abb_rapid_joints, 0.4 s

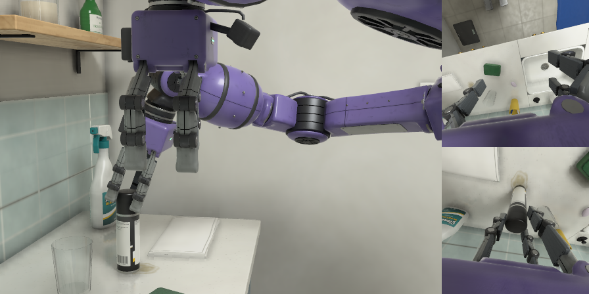R joints 91 54 -41 79 62 -91 38, 762 -199 161, 35 0 -94, 1 100 0, 41. L joints 121 70 -68 97 -74 102 -122, 576 149 299, 0 0 -100, 0 100 0, 128. Torso joints 431. Camera 448 661 395, 15 -98 -15, -99 -15 1
T_ROB_R: MoveAbsJ [90.9,54.4,-40.9,79.1,62.0,-91.4,37.8], vmax, fine, tool0;
T_ROB_R: g_MoveTo 41.4;
T_ROB_L: MoveAbsJ [121.3,69.7,-68.5,97.2,-73.7,102.4,-122.5], vmax, fine, tool0;
T_ROB_L: g_MoveTo 128.0;
Set_torso [430.9];

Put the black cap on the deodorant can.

T_ROB_R: MoveAbsJ [91.0,54.2,-41.1,78.8,62.0,-91.6,37.7], vmax, fine, tool0;
T_ROB_R: g_MoveTo 74.6;
